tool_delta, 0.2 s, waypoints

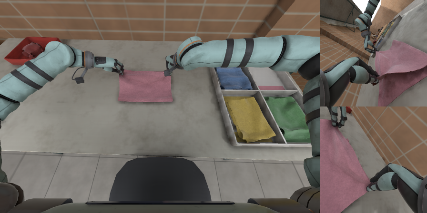R 44 380 381, -3 100 7, -34 -8 94, 0, tips 12 32 106, 17 43 106, 5 42 107. L -184 377 375, 35 91 24, -91 38 -13, 0, tips 9 -38 105, 18 -40 105, 1 -42 106. Base. Head 0 49. Camera 450, 0 89 46, 100 0 0

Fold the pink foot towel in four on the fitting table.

R494523522499496500500t504528489i499484493m499490495 L479506523502508492500t506478491i498514494m503509495 B500500500
